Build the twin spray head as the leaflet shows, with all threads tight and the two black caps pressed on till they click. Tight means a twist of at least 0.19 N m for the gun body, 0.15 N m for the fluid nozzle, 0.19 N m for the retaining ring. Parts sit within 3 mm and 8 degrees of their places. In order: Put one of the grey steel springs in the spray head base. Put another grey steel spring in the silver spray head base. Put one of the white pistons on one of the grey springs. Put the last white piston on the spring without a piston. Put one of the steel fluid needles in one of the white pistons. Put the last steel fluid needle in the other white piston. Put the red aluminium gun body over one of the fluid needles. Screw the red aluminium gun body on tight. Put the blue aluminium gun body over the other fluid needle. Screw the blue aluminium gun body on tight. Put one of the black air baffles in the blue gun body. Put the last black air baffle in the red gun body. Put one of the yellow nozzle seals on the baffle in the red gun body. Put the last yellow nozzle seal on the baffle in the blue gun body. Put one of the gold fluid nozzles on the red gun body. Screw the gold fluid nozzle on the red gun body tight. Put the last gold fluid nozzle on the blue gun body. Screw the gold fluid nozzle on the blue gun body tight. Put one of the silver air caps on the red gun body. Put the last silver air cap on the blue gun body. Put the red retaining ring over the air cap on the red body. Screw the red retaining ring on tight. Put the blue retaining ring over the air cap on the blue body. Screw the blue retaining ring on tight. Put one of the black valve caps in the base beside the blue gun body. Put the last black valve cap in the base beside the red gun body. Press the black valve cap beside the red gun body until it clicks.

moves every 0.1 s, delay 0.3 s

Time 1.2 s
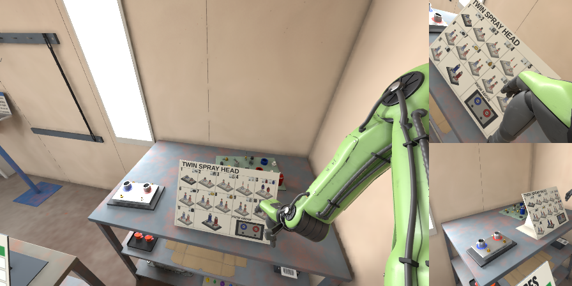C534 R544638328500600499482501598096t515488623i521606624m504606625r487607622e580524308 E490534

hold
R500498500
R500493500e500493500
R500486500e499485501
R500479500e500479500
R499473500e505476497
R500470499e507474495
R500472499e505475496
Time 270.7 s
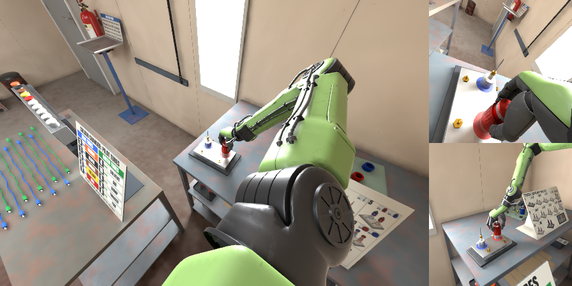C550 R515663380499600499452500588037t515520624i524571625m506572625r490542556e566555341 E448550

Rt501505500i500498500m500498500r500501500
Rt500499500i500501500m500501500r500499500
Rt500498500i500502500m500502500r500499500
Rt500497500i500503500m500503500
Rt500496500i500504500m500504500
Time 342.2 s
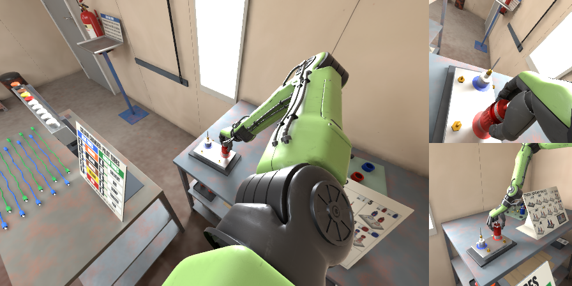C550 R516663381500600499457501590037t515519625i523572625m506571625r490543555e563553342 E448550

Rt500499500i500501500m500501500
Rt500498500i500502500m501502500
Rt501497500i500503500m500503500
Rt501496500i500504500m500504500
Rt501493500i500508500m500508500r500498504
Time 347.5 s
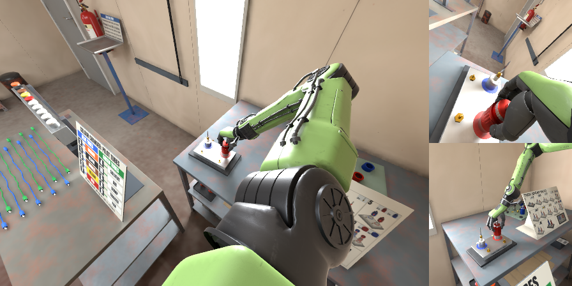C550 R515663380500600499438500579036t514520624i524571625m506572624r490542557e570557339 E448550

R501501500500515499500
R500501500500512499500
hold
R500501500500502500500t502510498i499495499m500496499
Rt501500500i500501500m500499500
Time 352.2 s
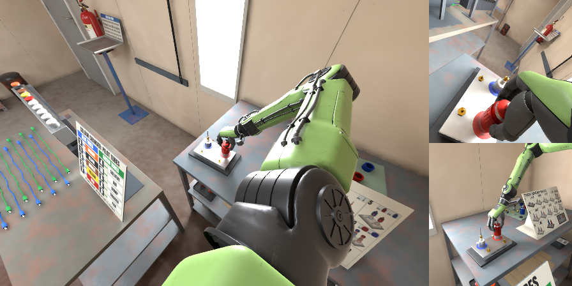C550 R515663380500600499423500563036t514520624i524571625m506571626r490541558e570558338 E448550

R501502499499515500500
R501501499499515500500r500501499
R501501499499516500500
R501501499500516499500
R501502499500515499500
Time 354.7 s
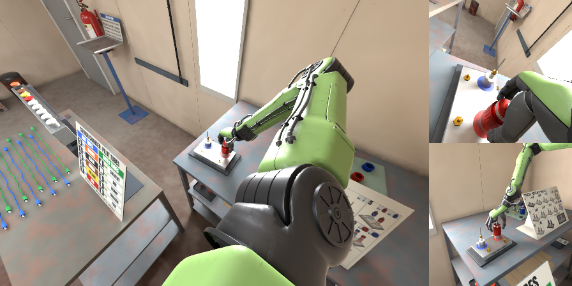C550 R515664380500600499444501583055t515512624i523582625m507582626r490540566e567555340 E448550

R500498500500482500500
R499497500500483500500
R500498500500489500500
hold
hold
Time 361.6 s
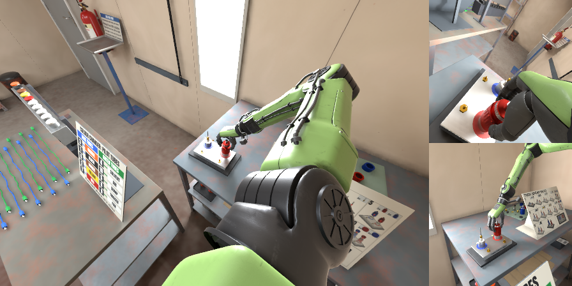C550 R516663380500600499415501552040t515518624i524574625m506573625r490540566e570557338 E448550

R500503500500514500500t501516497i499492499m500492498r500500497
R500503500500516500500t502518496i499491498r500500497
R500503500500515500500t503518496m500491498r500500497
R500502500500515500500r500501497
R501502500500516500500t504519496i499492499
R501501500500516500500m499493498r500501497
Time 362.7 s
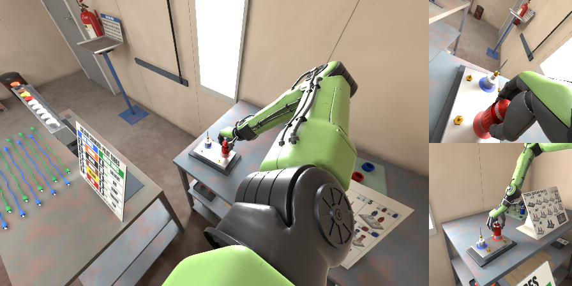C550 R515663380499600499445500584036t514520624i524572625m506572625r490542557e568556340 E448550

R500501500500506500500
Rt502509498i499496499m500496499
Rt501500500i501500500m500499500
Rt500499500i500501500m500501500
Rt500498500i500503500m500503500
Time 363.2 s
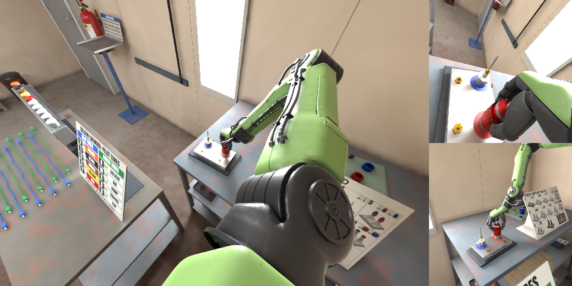C550 R516663380499600499464500593036t514521624i524572625m506572625r490543556e560552344 E448550

Rt500497500i500504500m500504500
Rt500493500i500508500m500508500r500499502
Rt501494500m500506500r500499505
Rr500497506
Rm501501500r500498506
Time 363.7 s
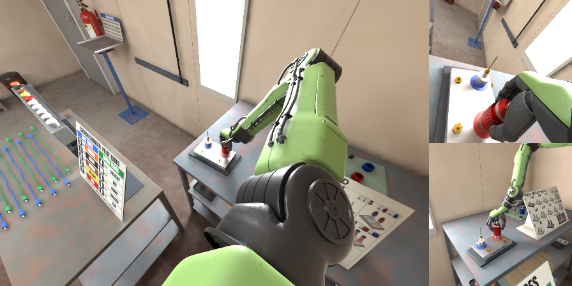C550 R516663380500600499465501594043t514518624i524575625m506575625r490543556e560552344 E448550

Rr500499505
R500499500500496500500
R500499500500489500500
R500500499500484500500
R500501499500482500500r500500501
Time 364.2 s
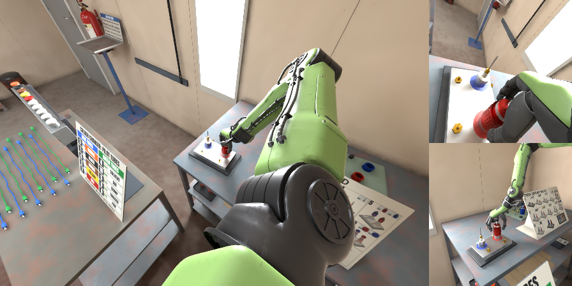C550 R516663380500600499465501594055t515512624i524582625m506581625r490540564e560552344 E448550

R500501500500481500500
R499501500500481501500
R499500500500482501500
R500499500500482500500
R501498500500482500500
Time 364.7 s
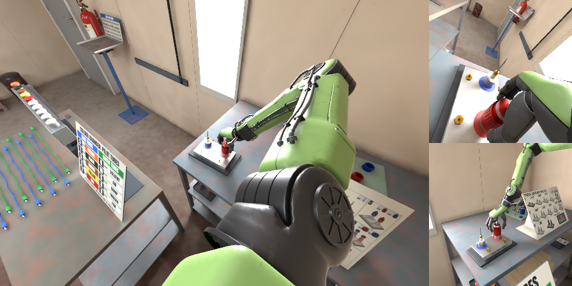C550 R515664380500600499441501581055t515512624i524582625m507581625r490540566e568556339 E448550

R500497500500482500500
R500497500500486500500
R500498500500493500500
R500499500
hold
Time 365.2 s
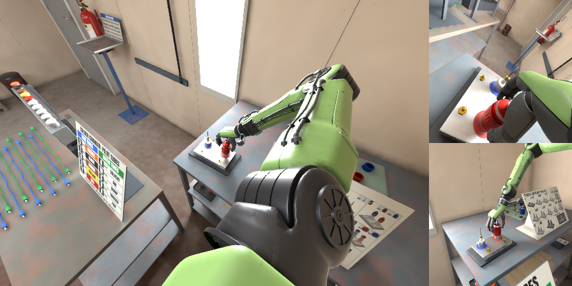C550 R515663380500600499418501557055t515512624i524582625m507581625r490540566e570558338 E448550

R500499500500500500500
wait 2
Rt500506500i500495500m500496500
R500500499
Ri500495500m500496500
Rt500504500i500495500m500496500
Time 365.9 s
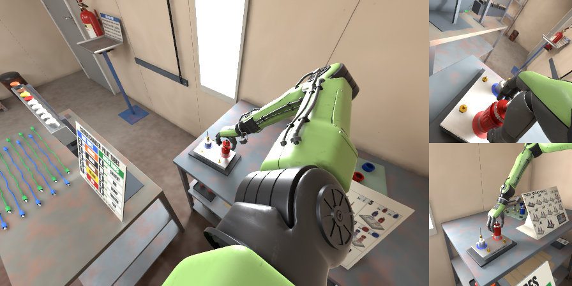C550 R516663380500600499415501552054t515512624i524581625m507581625r490540566e570557338 E448550

Rt500503500i500495500m500496500
Rt500503500i500495500m500496500
Rt500499500i499500500m500496500
Rm500496500
Rt500504500i499497500m500499500
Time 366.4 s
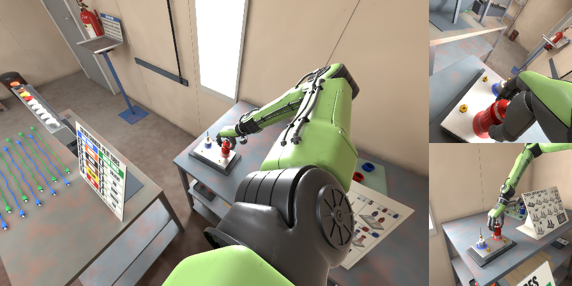C550 R516663380500600499415501552041t515518624i524574625m506574625r490540566e570557338 E448550

Rt501512499i500493499m500496499r500500498
R500500500500503500500t501519497i500490498m500493498r500500497
R500502499500509500500t501516497i499492498r500500497
R500503499500514500500t501517497i499490498m499492498r500500497
R500503499500516500500t503518496m499491498r500500497
R500503500500516500500t504520496i499490498r500500497
R501503500500515500500r500500497
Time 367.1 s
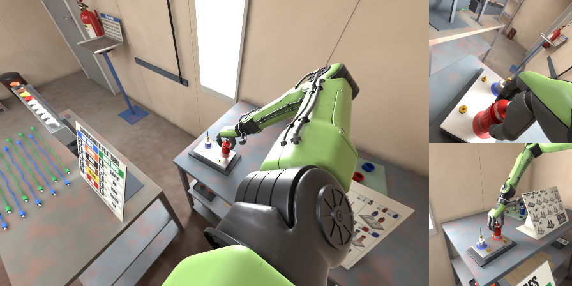C550 R515663380500600499417501556037t514520624i524572625m507572625r490540563e570557338 E448550

R501502500500515500500r500501497
R501501499500516500500
R501501499500516500500
R501501499499516500500r500501498
R501501499499515500500
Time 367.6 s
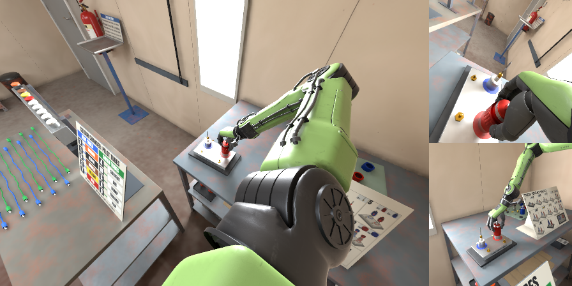C550 R515663381500600499436500577037t514519624i524571625m506571625r490540559e569557339 E448550

R500501499500516499500
R500501499500512499500i498490498r500502499
R500502499500506500500
Rt502510498i499495499m500496499r500501500
Rt501500500i501500500m500499500r500498501
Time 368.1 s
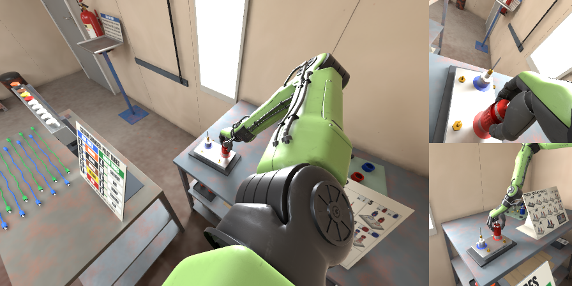C550 R516663380500600499460501591037t515520624i524572625m506572625r490542556e562553343 E448550

Rt500498500i501501500m500501500
R500501499t500497500i500502500m500503500r500499500
Rt500497500i500504500m500504500
Rt500493500i500508500m500508500r500500502
Rt501495500i500507500r500499505
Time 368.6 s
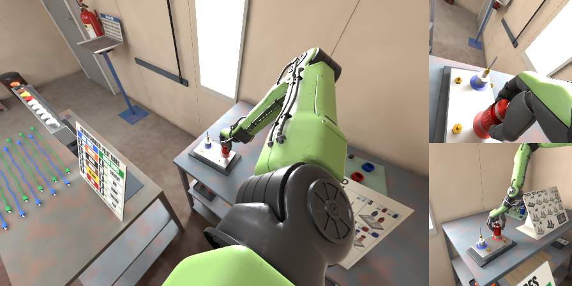C550 R516663380500600499464501593040t514518624i524573625m506573625r490542556e559551344 E448550

Rr500500507
Rr500499506
Rr500499505
R500500500500496500500
R500499500500489500500
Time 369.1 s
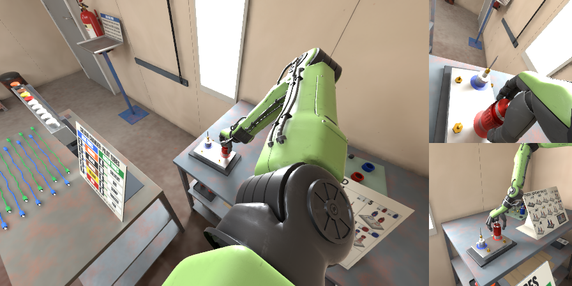C550 R516664380500600499464501593054t515512624i524581625m506581625r490541561e559552344 E448550

R500500500500484500500
R501501500501482500500
R500502500501482501500
R499502500500482501500
R499500500500481500500
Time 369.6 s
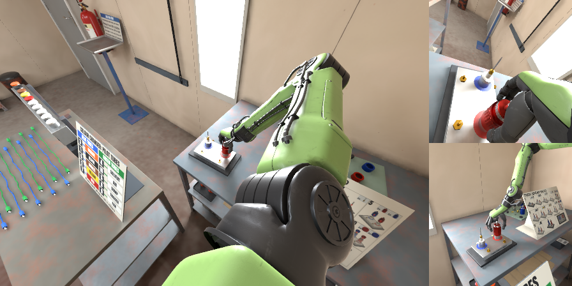C550 R516664380500600498453501588055t515512624i524582625m506582625r490540566e565554341 E448550

R499499500500481500500
R500498500500482500500
R500497500500482500500
R500496500500486500500
R500498500500493500500
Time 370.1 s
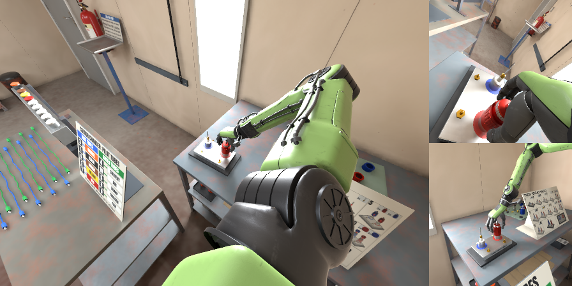C550 R515664380500600499426501567055t515511624i524582625m506582625r490540566e571558338 E448550

hold
hold
Rt500505500i500496500m500496500
Ri500495500m500495500
Rt500505500i500495500m500495500
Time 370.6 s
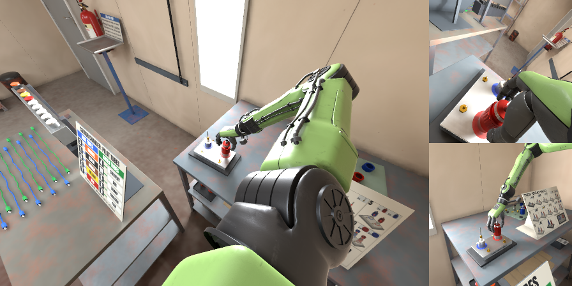C550 R516663380500600499415501552055t515511624i524582625m506582625r490540566e570557338 E448550

Rt500504500i500495500m500495500
Rt500504500i500495500m500495500
Rt500504500i500495500m500495500
Rt499500500i500495500m501498500
Rt500503499i499498499
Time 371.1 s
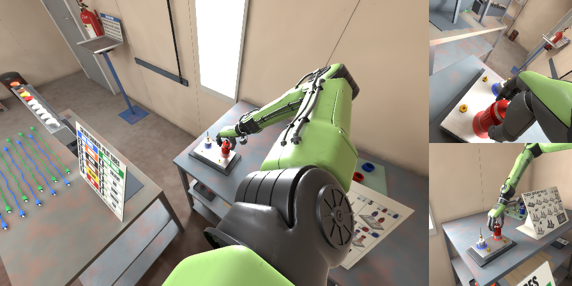C550 R516663380500600499415501552042t515518624i524575625m506575625r490540566e570557338 E448550

Rt501511498i499495499m500495498r500501498
Rt501519496i499493498m499492497r500500497
Rt501519496i499492498m499491497r500500497
Ri499490498m500490497r500500497
R499500500500501500500r500500497
R499501500499506501500r500500497
R500502500498512501500t501518496r500501497
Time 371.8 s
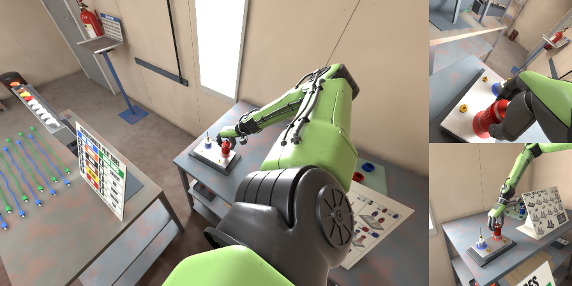C550 R516663380500600499415501552037t515520624i524572625m506572625r490540563e570557338 E448550

R500502500499515500500
R500503500500516499500t503519496m500491498r500501498
R500503499502516498500
R500502499503516498500i499492499m500492498r500501498
R501501499502516498500
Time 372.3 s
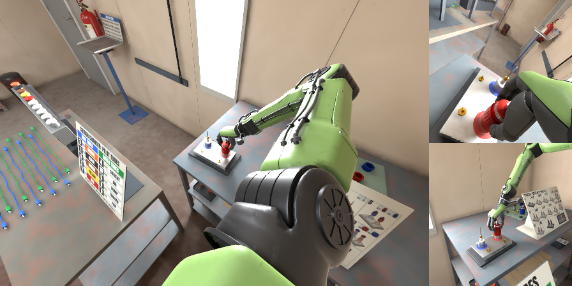C550 R515663380499600498421501561036t514520624i524571625m506572625r490541559e570557338 E448550

R501501499500516500500
R502500499499516501500
R502500499499516502500t505519496r500501500
R501500499499516502500
R501500499500516502500
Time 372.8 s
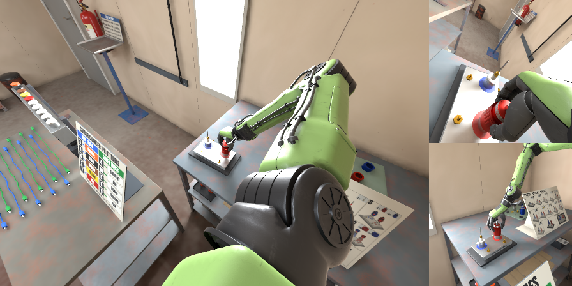C550 R515663380501600501444500583036t514520624i525571625m506572625r490542556e568556340 E448550

R500500499500516502500
R500501499500516503500
R501500499500516505500
R501500499500515506500
R501500500500509504500
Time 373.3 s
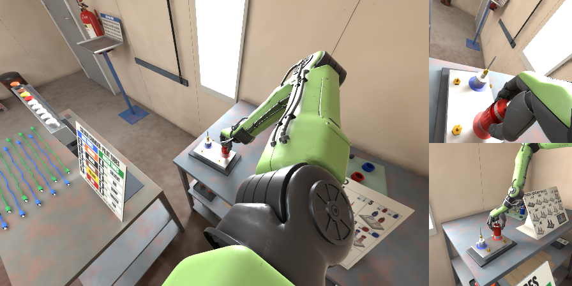C550 R516663380497600500469499595036t515520624i525572626m506572625r490543556e561552343 E448550

R500500500t503513498i498493498m499493498
Rt501505499i499498499m500498499
R500500500500500500500t500499500i500501500m500501500
Rt500498500i501502500m501502500
R500500500t500497500i500503500m500503500
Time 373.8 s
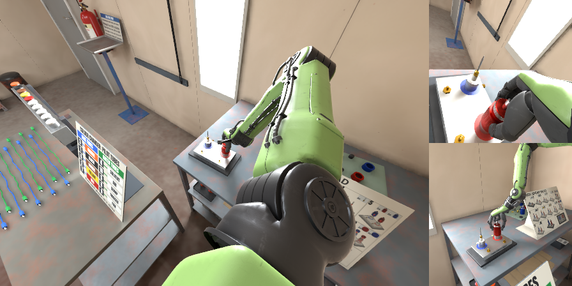C550 R516663380490599501488498599036t516520624i525572626m506572625r490543556e556551345 E448550

Rt500496500i500504500m500504500
Rt500491500i500509500m500508500r500498504
Rt500494500i499507500r500499505
Rr500499505
Rr500499505
R500500500500499500500r500499504
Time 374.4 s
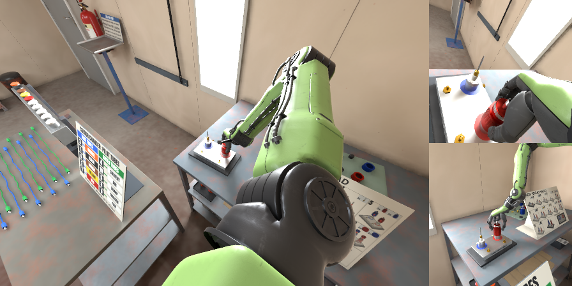C550 R516663380490600501488498599049t516514624i525579626m506579625r490543557e556551345 E448550

R499500500500494497500r500499504
R499500500500488494500
R499499500500484494500
R499499499500483495500
R500500499500484497500
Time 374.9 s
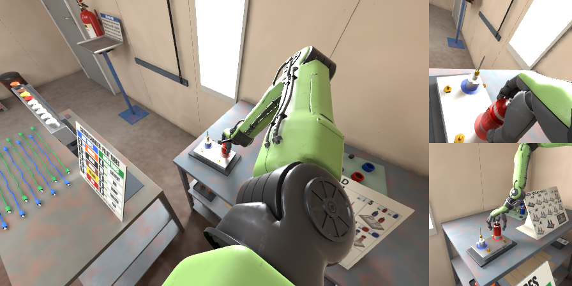C550 R516663380492600501485498599057t516511624i524583626m506583625r490541565e557551345 E448550

R500500500500484498500
R499500500500484499500
R498501500501484499500
R499501500501484498500
R500501500500484499500
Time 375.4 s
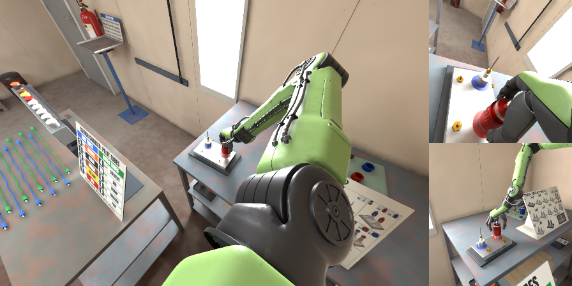C550 R516663380499600500460500592057t516511624i524583626m506583625r490540566e564554342 E448550

R500501500498484501500
R500500500497484503500
R500498500498484502500
R500498500500484501500
R500498500502484499500
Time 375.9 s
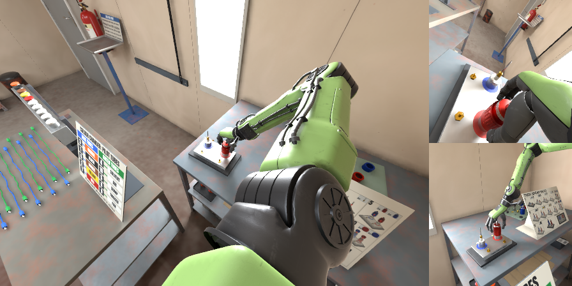C550 R516664380501600500433501574057t516511624i524583626m506583625r490540566e570557338 E448550

R500498499503484498500
R499498499504484498500
R500498499505484498500
R500499499506484498500
R500499498506485498500
